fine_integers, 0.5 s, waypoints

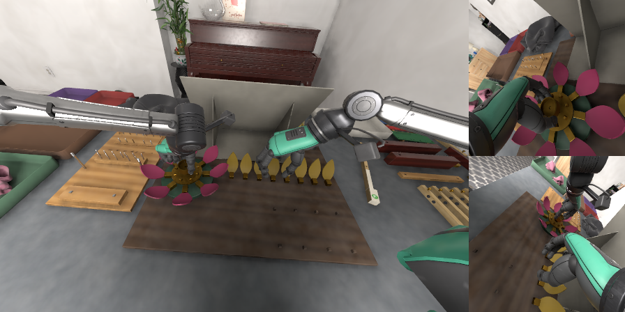R 384 -226 116, 0 0 -100, 40 91 0, 33, tips 15 23 125, 24 71 126, 6 71 125, -10 40 66, -21 40 59. L 503 0 79, 0 0 -100, -91 -42 0, 38, tips 15 -18 124, 23 -71 125, 6 -72 125, -10 -40 59, -21 -40 53. Base. Camera 172 -27 430, 67 -25 -70, -29 -95 6
38382,-22576,11643,6477,30718,-7,3321,1499,2272,12487,2416,7119,12560,588,7068,12485,-988,4008,6595,-2136,3954,5909,50265,45,7910,-26461,16876,-17,3800,1542,-1846,12431,2342,-7117,12501,633,-7174,12481,-990,-3998,5861,-2132,-3955,5331,0,0,0

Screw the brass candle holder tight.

38412,-22536,11647,6478,30720,-21,3334,1486,2198,12477,2414,7124,12558,585,7072,12482,-986,4012,6536,-2123,3955,5914,50218,160,7773,-20801,23495,-21,2319,1474,-3330,12132,2342,-6517,12401,636,-6484,12292,-987,-4179,5613,-2151,-4109,5158,-15,2,0
